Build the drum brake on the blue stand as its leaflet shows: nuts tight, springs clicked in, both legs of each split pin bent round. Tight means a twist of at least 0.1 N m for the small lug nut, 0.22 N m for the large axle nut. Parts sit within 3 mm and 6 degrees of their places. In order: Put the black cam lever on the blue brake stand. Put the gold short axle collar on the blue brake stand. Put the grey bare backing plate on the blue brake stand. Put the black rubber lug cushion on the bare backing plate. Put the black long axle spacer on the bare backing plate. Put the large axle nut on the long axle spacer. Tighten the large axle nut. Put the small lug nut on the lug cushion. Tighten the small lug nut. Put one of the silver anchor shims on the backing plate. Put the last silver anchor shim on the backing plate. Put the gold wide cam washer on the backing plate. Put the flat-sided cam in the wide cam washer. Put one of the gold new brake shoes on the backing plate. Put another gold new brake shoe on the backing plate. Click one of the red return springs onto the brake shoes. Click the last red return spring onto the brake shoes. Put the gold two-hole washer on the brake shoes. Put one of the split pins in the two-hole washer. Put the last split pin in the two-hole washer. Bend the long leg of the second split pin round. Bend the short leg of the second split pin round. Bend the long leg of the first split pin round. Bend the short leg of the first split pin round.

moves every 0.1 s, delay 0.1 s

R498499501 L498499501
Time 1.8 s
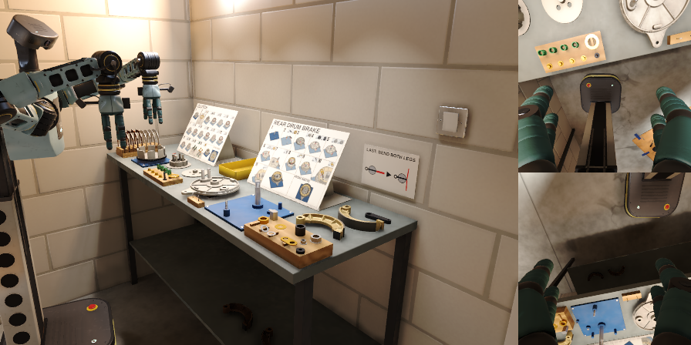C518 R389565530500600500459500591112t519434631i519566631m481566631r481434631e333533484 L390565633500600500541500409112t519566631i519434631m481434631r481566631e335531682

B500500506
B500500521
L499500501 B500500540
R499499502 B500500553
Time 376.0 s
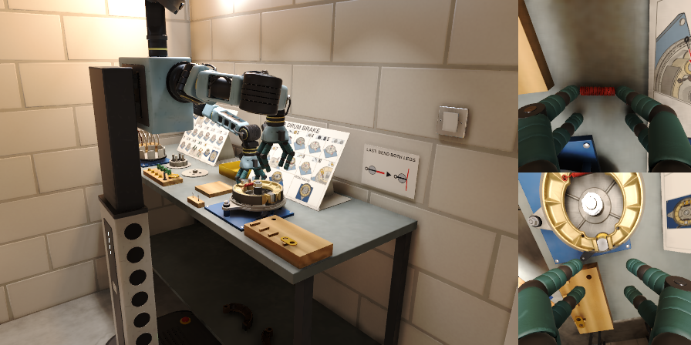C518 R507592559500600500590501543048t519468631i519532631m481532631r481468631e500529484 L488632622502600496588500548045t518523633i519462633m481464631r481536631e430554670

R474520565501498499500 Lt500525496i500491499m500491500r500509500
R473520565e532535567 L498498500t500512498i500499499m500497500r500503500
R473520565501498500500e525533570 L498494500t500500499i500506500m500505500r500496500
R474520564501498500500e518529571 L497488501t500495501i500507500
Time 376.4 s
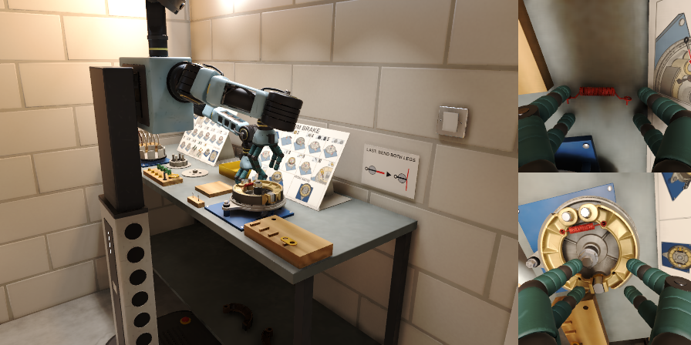C518 R498600582500600499590501544048t519468631i519532631m481532631r481468631e511541505 L488632622502600496588500548069t518542630i519457632m481458632r481542632e430554670

R476518558e511525564 L493477505
R483512540 L488469509i500503499
L488473509
hold
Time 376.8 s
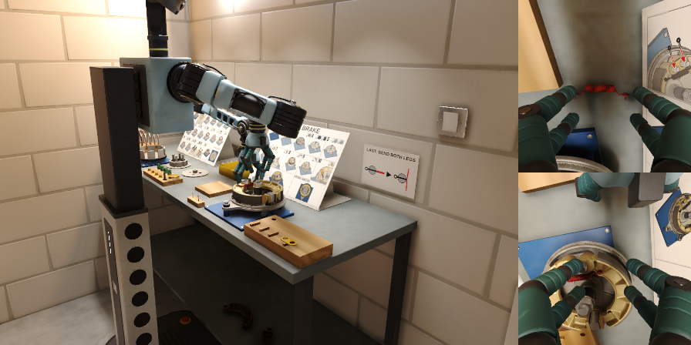C518 R493604595500600500589501545048t519468631i519532631m481532631r481468631e514548521 L486624624503600496588500548062t518539631i519461631m481460632r481540632e428551675

hold
hold
hold
hold
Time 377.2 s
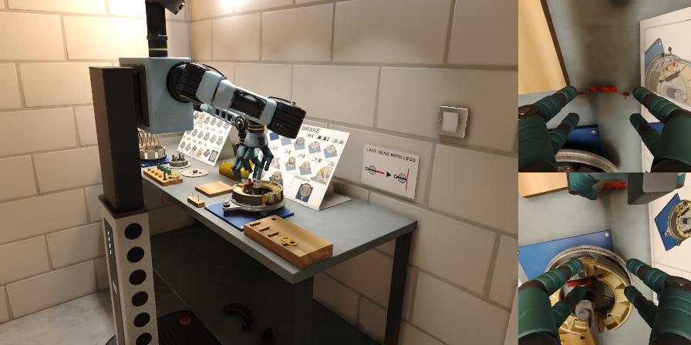C518 R493604595500600500589500545048t519468631i519532631m481532631r481468631e514548521 L485623624502600496588500548062t518539631i519461631m481461632r481540632e427550676

hold
hold
R498499500
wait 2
R499500501
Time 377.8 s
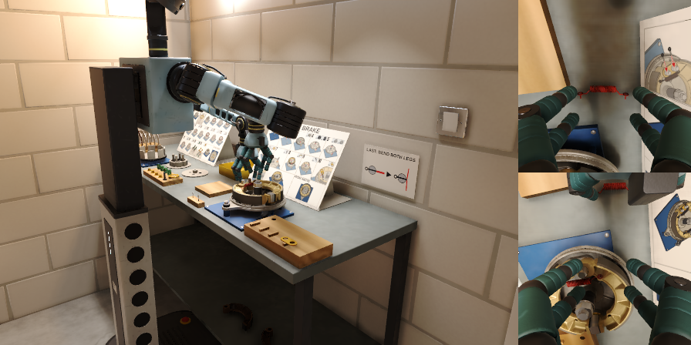C518 R493604595500600500589500545048t519468631i519532631m481532631r481468631e514548521 L485623624502600496588500548062t518539631i519461631m481461632r481540632e427550676

hold
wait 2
L489495510
L479490522
L467484536500499500500
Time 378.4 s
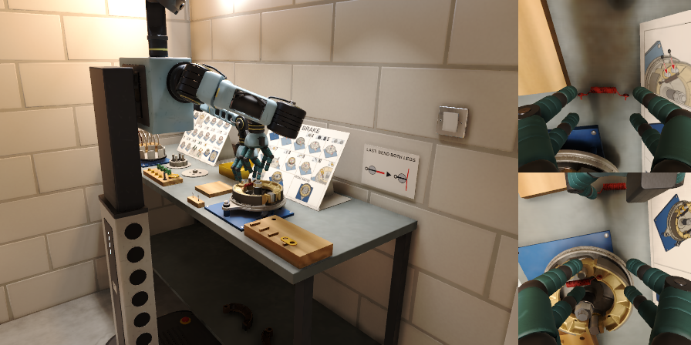C518 R493604595500600501589500545048t519468631i519532631m481532631r481468631e514548522 L483622626502600496588500548062t518539631i519461631m481461632r481540632e425549678

L459481544500498500500
R498499500 L453478548500494500500
L451476548500489501500
L449474546500482502500
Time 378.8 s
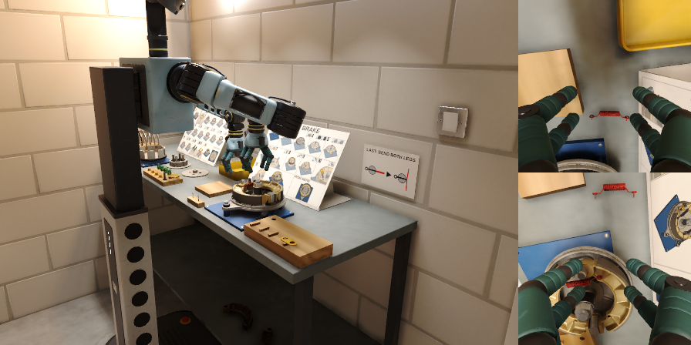C518 R493604595500600500589500545048t519468631i519532631m481532631r481468631e514548521 L469615641504600496585499553062t518539631i519461631m481461632r481540632e409545690

L448473544500475502500
L447472543500468502500
R498500501 L447471542501463502500e432475511
R495506511 L446471541501460503500
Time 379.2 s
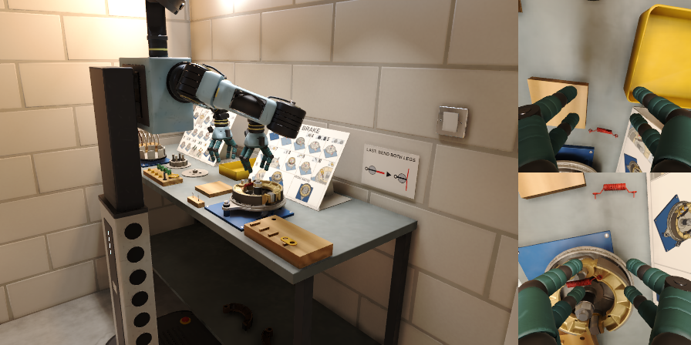C518 R493604595500600500589500545048t519468631i519532631m481532631r481468631e514548521 L453607655504600497565500576062t518539631i519461631m481461632r481540632e387538696

R491513522500499499500 L446470540501459503500
R486521536 L446470540500459503500
R483526545500498500500 L446470541500458503500
R481529549 L447470541500458503500
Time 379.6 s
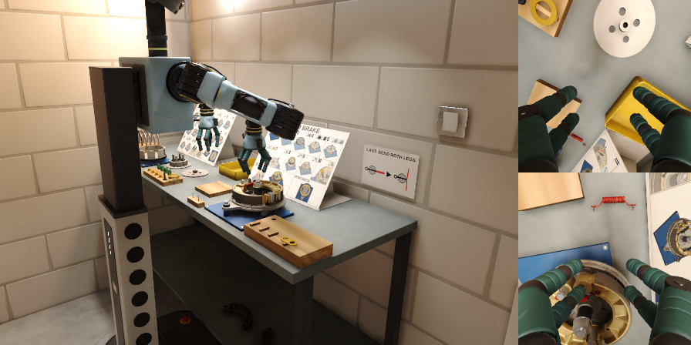C518 R490609605500600500589500546048t519468631i519532631m481532631r481468631e513552532 L437597668503600498526501597062t518539631i519461631m481461632r481540632e364530694

R480531550 L448471539500459503500
R481531548501499499500 L453474534501464503500
R482531544 L461478527501470502500
R485530537501498499500 L475486518501480502500
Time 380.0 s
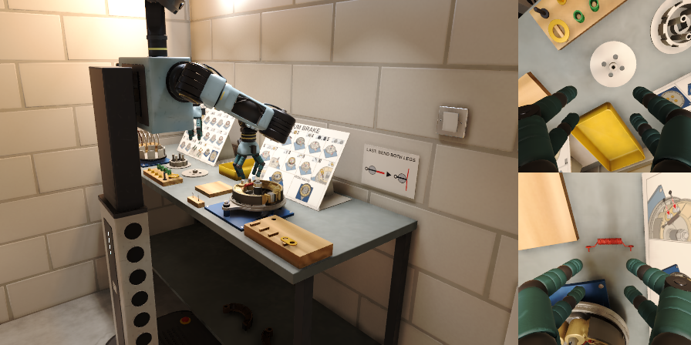C518 R483621622500600499588501547048t519468631i519532631m481532631r481468631e508558548 L420588681501600500482501598062t518539631i519461631m481461632r481540632e346523686

R489528530 L487492509500489501500
R493520519
hold
hold
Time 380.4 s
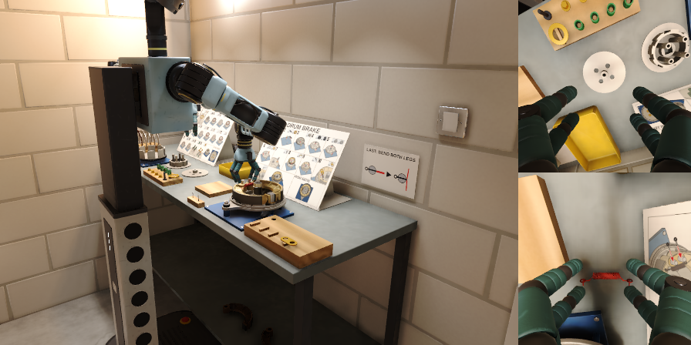C518 R481627628500600499587500549048t519468631i519532631m481532631r481468631e503561556 L419587682501600499476501597062t518539631i519461631m481461632r481540632e342522683

hold
hold
hold
hold
R500500499
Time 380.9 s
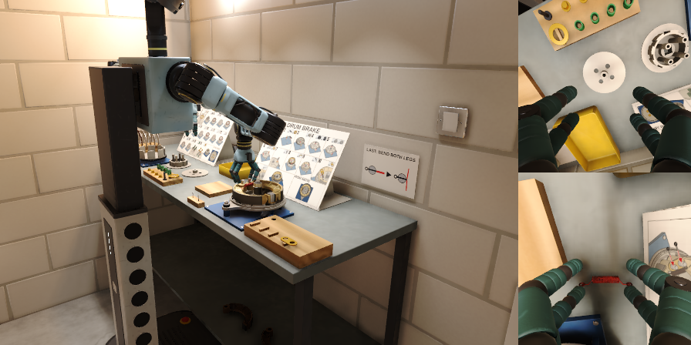C518 R481627629500600500587500549048t519468631i519532631m481532631r481468631e503561556 L418587682500600499476501597062t518539631i519461631m481461632r481540632e342522683

R501500498e502497500 L501500498
hold
hold
hold
hold
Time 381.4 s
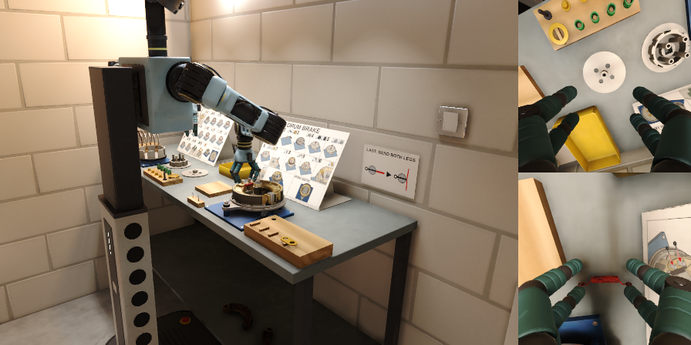C518 R481627628500600500587500549048t519468631i519532631m481532631r481468631e503560556 L419587682500600500476501597062t518539631i519461631m481461632r481540632e343522684

R500501499
R500503499
R500505499
R500506499
R500507499
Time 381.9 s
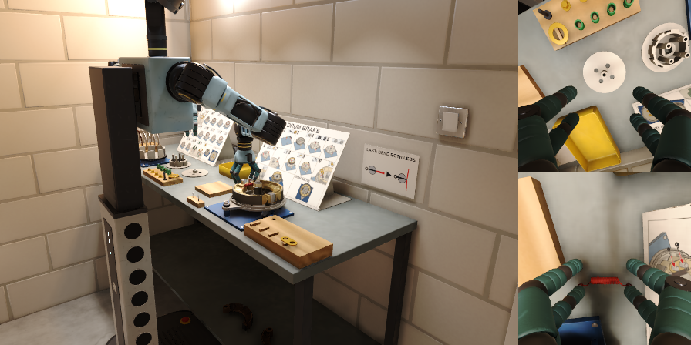C518 R481629629500600500587500549048t519468631i519532631m481532631r481468631e503561556 L419587682500600500476501597062t518539631i519461631m481461632r481540632e343522684

R500507499
R499507499
R499507499
R500507499
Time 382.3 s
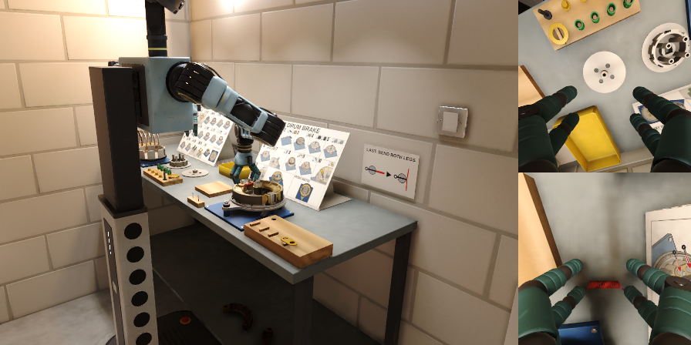C518 R481631629500600500587500549048t519468631i519532631m481532631r481468631e502561556 L419587682500600500476501597062t518539631i519461631m481461632r481540632e343522684

R500507499
R500507499
R499507499
R499507499
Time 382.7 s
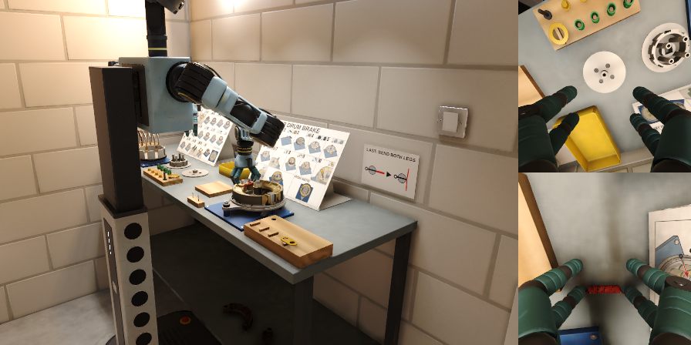C518 R481633629500600500587500549048t518468631i519532631m481532631r481468631e502562557 L419587682500600500476501597062t518539631i519461631m481461632r481540632e343522684

R500507499
R500499499
hold
Rt500499500
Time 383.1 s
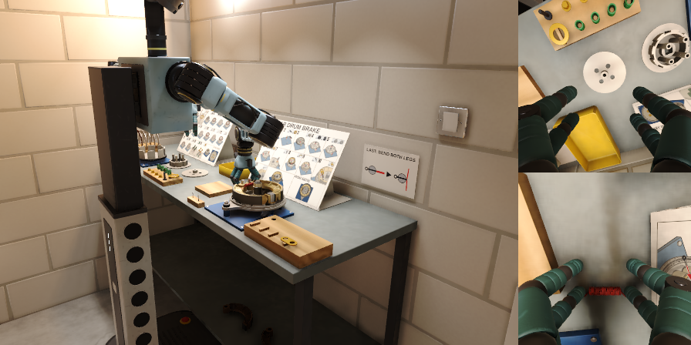C518 R481633629500600500587500549048t518468631i519532631m481532631r481468631e501563557 L419587682500600499476501597062t518539631i519461631m481461632r481540632e343522684

hold
Rt500499500
hold
Rm500494501r500507501
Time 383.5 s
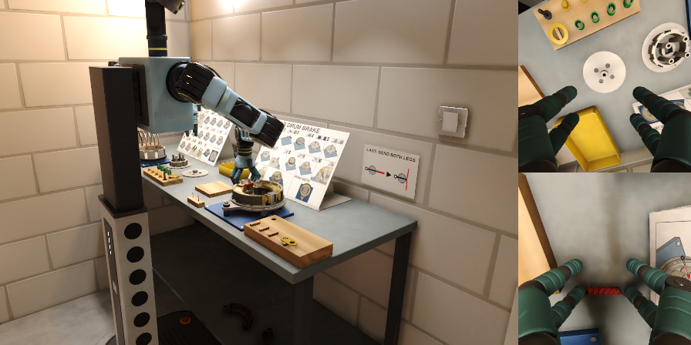C518 R481633629500600500587500549049t518467631i519532631m481532631r481468631e501562556 L419587682500600500476501597062t518539631i519461631m481461632r481540632e343522684

Rr500506501
Rm500494501r500507501
Rm500493501r500507501
hold
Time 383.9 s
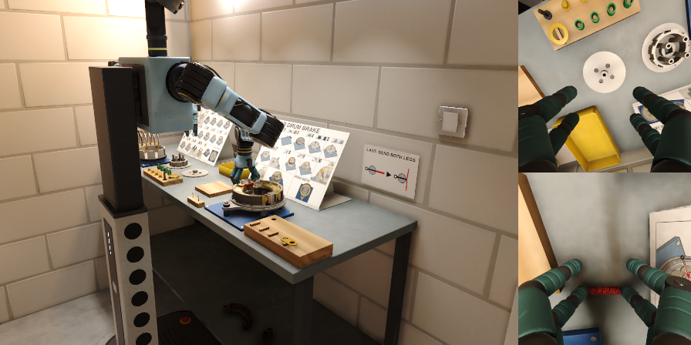C518 R481633629500600500587500549049t518467631i519532631m481527633r481472633e501562557 L419587682500600500476501597062t518539631i519461631m481461632r481540632e343522684

Rm500493500r500508500
Rm500492499
hold
Rm500492499
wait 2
R500498498
R500494498
R500490498
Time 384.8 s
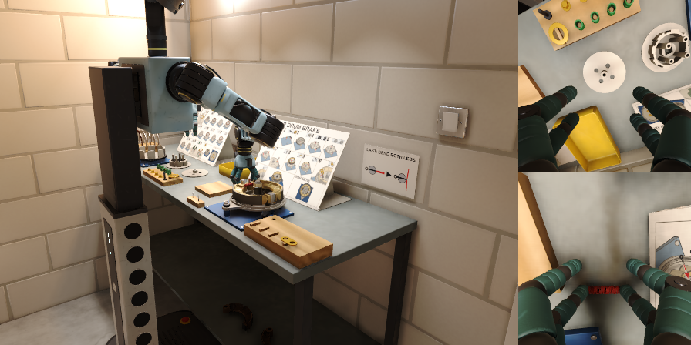C518 R481632629500600500587500549049t518467631i519532631m481526633r481472633e502562556 L419587682500600499476501597062t518539631i519461631m481461632r481540632e343522684

R499488499
R499491499
hold
hold
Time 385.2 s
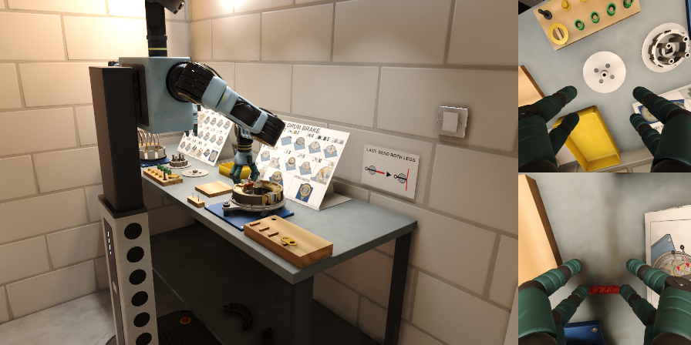C518 R481629629500600500587500549049t518467631i519532631m481526633r481472634e502561556 L419587682500600500476501597062t518539631i519461631m481461632r481540632e343522684

hold
R500499498
hold
hold
Rm500490498r500511498
hold
hold
Rm500489498
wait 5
R500486499
R500472498
